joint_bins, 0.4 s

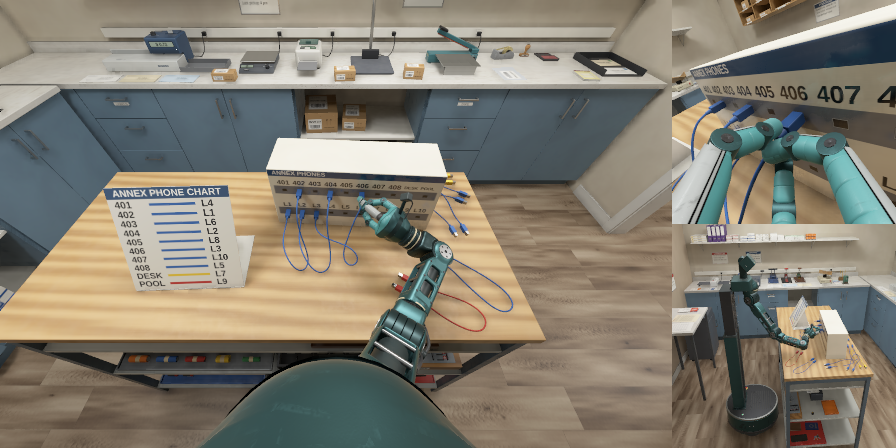R joints 33 33 54 115 -99 42, 636 -81 156, 80 59 -5, 38 -58 -72, 5, tips 0 -11 154, -11 -6 132, -8 5 152. Torso joints 697. Base. Head 0 50. Camera 104 0 688, 64 0 -76, 0 -100 0

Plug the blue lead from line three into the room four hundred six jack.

130 121 142 129 129 135 0 128 128 128 128 128 128 128 128 128 128 128 128 128 128 128
